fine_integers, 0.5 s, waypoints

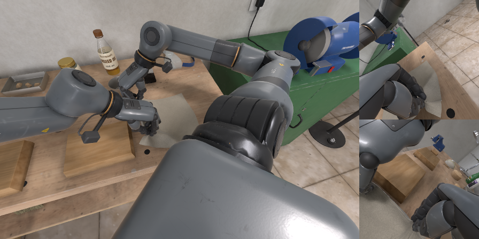R 399 -318 68, 0 0 -100, 61 79 0, 0, tips 14 39 123, 24 50 125, 6 52 126, -13 48 121. L 286 -230 67, -2 -1 -100, 63 77 -2, 0, tips 16 -45 121, 24 -55 124, 6 -54 124, -13 -50 121. Camera 85 -64 465, 28 -52 -81, -88 -48 0
39945,-31808,6789,-10059,-29726,-27,0,1422,3867,12346,2374,5020,12486,560,5245,12586,-1264,4788,12075,28638,-23040,6700,-10557,-29476,306,0,1570,-4465,12110,2419,-5482,12448,560,-5413,12375,-1282,-4996,12129

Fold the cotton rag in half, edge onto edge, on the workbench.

43631,-29365,7614,-9946,-29722,33,0,2227,7680,10295,2178,2671,11301,560,3889,11852,-1219,4809,12047,32327,-20219,7634,-10052,-29690,73,0,2170,-7441,10407,2220,-3350,11398,560,-4422,11875,-1291,-4991,12110
